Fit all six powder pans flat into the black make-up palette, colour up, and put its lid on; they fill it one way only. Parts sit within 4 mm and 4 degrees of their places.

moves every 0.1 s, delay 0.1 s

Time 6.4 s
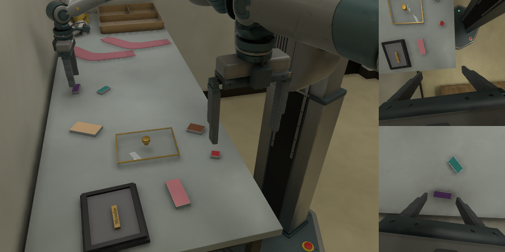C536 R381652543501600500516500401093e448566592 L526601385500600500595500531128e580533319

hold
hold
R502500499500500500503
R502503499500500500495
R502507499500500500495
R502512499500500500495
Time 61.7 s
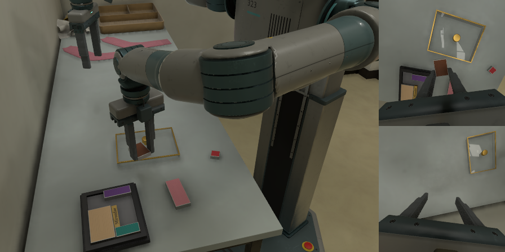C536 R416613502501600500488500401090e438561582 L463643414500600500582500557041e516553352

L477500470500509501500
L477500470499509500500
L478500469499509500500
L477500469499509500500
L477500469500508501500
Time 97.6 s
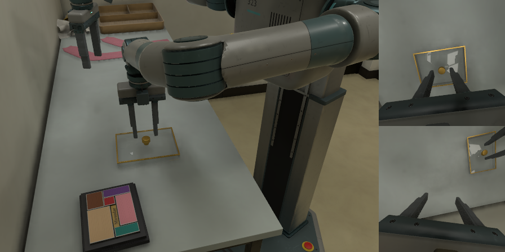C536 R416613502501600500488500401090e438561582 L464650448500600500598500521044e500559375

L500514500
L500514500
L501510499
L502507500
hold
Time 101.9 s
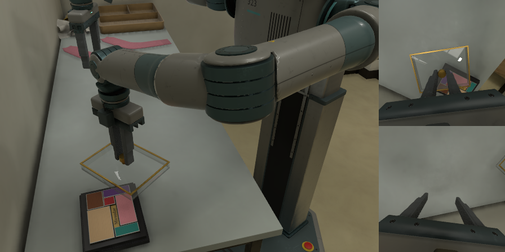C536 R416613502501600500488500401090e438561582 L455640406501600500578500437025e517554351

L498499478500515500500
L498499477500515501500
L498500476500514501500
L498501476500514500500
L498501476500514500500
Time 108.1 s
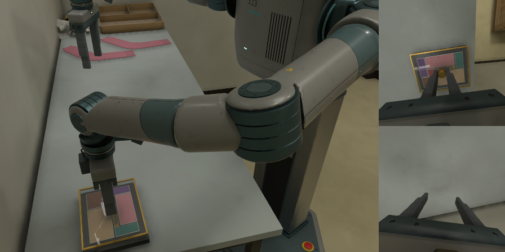C536 R416613502501600500488500401090e438561582 L450653379500600500530500405038e525563343

hold
L502498500500500500508
hold
hold
hold
L501499500500500500508
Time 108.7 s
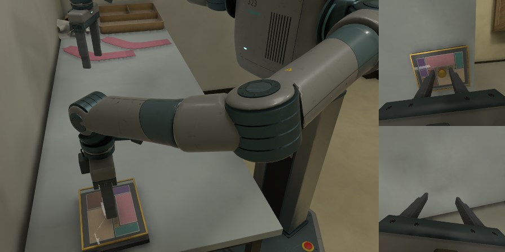C536 R416613502501600500488500401090e438561582 L450653379500600500530500405046e525563343

L502497500
L503495500500500500503
L503493500
L503490500500500500507
L503484500
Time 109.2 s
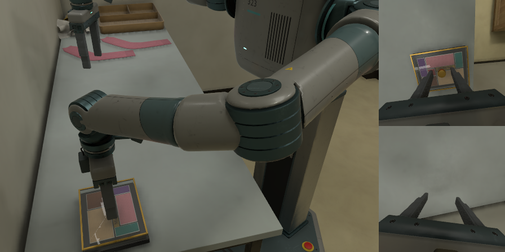C536 R416613502501600500488500401090e438561582 L450651379500600500530500405064e525562343

L504477500500500500512
L507471501
L511468500500499500508
L518469498500498500500
L524472495500497500506
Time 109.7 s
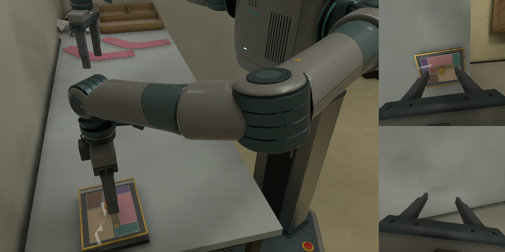C536 R416613502501600500488500401090e438561582 L453641379500600499531500405084e528555340

L532475494500496500500
L538478493500496500506
L542481494500495500500
L544483493501495500505
L544484492501495499500
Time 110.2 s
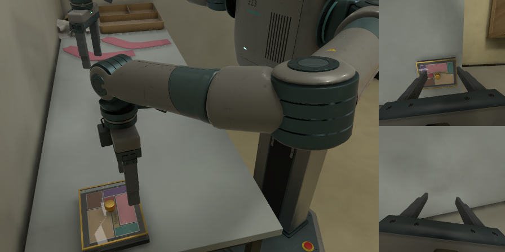C536 R416613502501600500488500401090e438561582 L467631376499600499537500407101e541549331

L543484491501495499506e533488483
L542484492500495499500
L541483493500495499506
L542482493500495499500
L543482492500495499505
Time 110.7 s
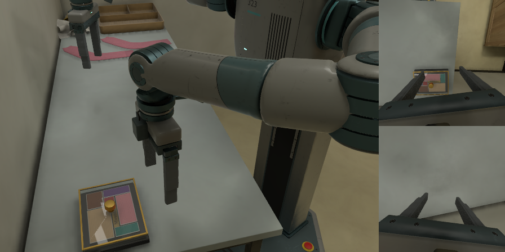C536 R416613502501600500488500401090e438561582 L485624373499600499544500410113e556544324

L544483492500494500500
L544483493500495500506
L543482493501495499500
L541482493501495499503e537490492
L536485493500496499500
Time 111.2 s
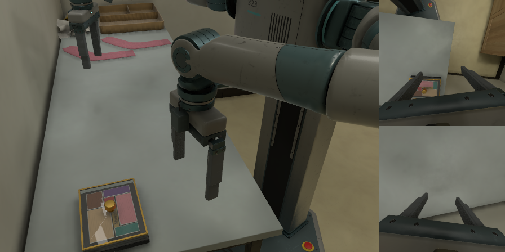C536 R416613502501600500488500401090e438561582 L503616370499600499550500414127e573540319

L530489494500497499500
L521493497500498499500
L514495499500498500500
L508497500500499500500
hold
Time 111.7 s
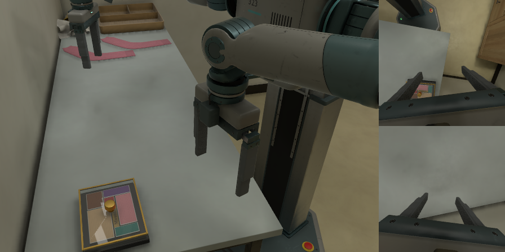C536 R416613502501600500488500401090e438561582 L514612368499600499554500416127e582538318

hold
hold
hold
hold
hold
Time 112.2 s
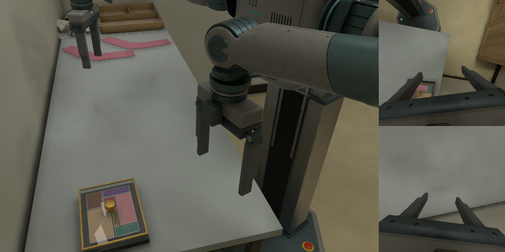C536 R416613502501600500488500401090e438561582 L514612368500600500554500416127e582538318

hold
hold
hold
hold
hold
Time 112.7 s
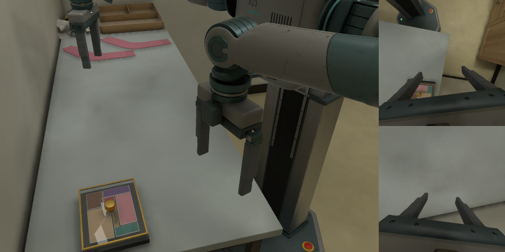C536 R416613502501600500488500401090e438561582 L514612368500600500554500416127e582538318

done
